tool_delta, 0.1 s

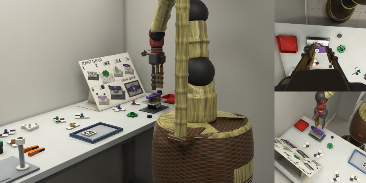R 98 456 1909, -1 100 -1, -54 -1 -84, 41. Camera 599, 0 25 97, 100 1 0

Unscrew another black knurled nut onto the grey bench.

R490460501501499547500
